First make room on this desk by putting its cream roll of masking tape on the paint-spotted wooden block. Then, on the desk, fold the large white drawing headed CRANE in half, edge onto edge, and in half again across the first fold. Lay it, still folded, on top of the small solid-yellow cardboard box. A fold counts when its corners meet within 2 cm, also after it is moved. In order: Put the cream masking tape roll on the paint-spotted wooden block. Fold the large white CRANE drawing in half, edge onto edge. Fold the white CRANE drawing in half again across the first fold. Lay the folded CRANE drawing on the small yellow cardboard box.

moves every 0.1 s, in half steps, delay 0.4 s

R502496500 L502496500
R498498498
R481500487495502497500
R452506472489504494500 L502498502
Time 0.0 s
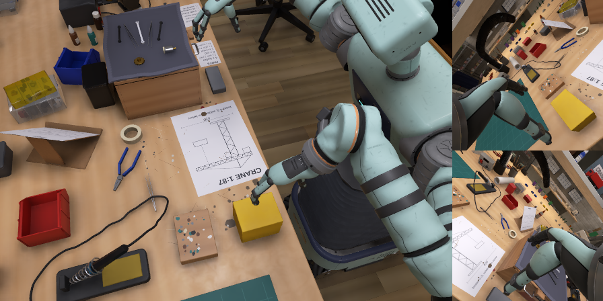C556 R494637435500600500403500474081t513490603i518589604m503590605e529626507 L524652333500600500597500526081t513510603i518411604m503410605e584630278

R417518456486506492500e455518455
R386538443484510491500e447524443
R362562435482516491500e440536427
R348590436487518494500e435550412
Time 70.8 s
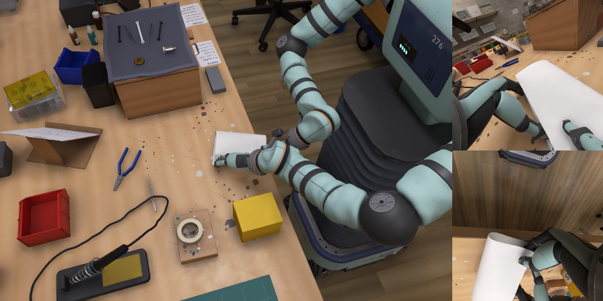C556 R521706391407529523516587454000t512535604i518545605m504548604e547671460 L505709385497591541600506496081t513505604i518411604m503410605e566636311

R500472502 L502496502
R500474502m499500500 L503482495m499501500
R500478500m499498499 L501454482494502499500t499500500
R500486500 L499432472486502499500t500504500m500499500e485420486
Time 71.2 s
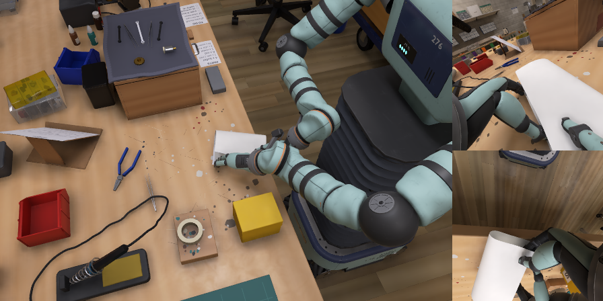C556 R521703391407529523516588454002t512535604i518545605m504554606e547671460 L504709384496591541600506496081t514506603i518411604m504411605e566636311

L500420478475502498500t501505500e478398502
R502496502m500499500 L502422502467502498500e468400528
L504438544465502498500e459422564
L504462581467502498500e453450598
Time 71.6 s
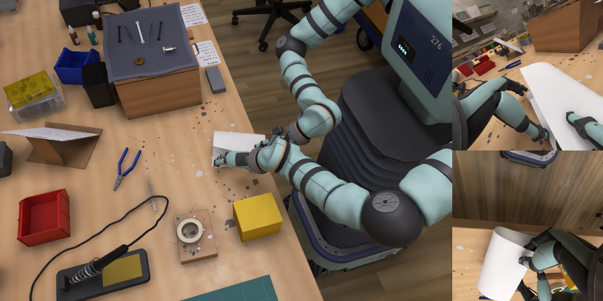C556 R520699391407528524515588454002t512535604i518545605m503553606e548671460 L504701381497593536600505495081t512507603i518411604m503411605e564627308

L504480601469502497500e455470620
R502500502 L505508597475502498500e466498616
R502504500 L506544568486502501500
R502508498 L505562538494500501500
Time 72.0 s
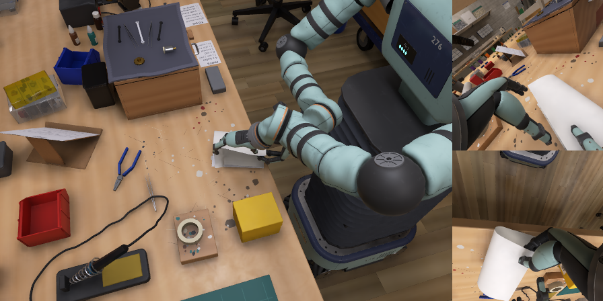C556 R521699391407528524515588454001t512535604i518545605m503553605e548671460 L504688388499599513600502493081t513511603i518411604m503410605e556610321

R502512498 L503554516
R502514500 L503538506
R502510500 L504524501
R502504500 L504512499
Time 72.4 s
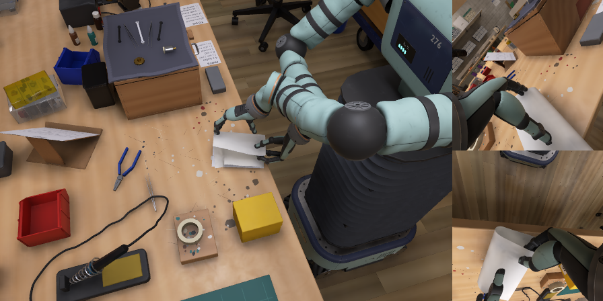C556 R521700391407528524515588454001t512535604i518545605m503552605e548671460 L505696403500600500600500492081t513511603i518411604m503410605e552615340

hold
hold
L502498500
hold
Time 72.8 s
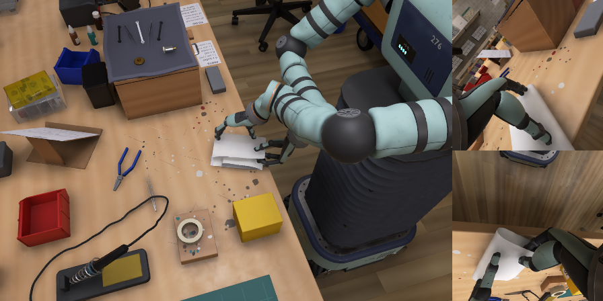C556 R520703391407528524515588454001t512535604i518545605m503552605e548671460 L505702404499600500600501492081t513511603i518411604m503410605e552620341

L502498498
R499498496 L501498494
R498500490 L500500490
R498500488 L500502490
R500500490 L500504490
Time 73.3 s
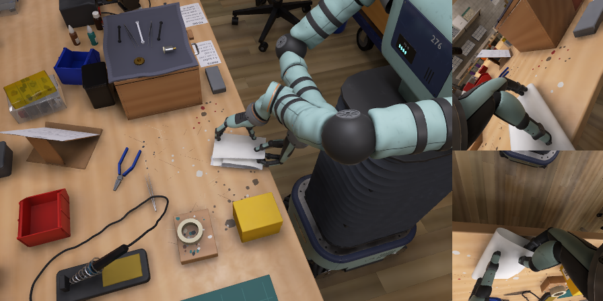C556 R520703391407528524515588454001t512535604i518545605m503552605e548671460 L505703404499600501600501492081t513511603i518411604m503410605e552620341

R501500492 L501506492
R499498494 L501508492
L501508492
L501506494
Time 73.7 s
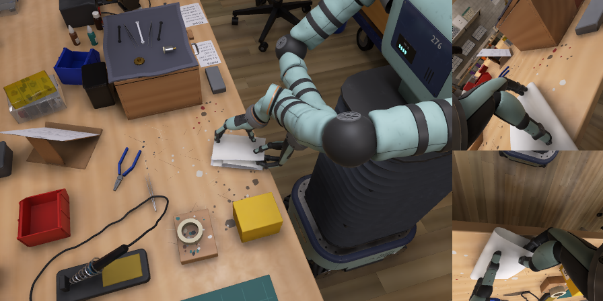C556 R520704389407528524515588454001t512535604i518545605m503552605e547670458 L505703402499600501600501492081t513511603i518411604m503410605e552621340

L502502498
hold
hold
L502480500e496482503
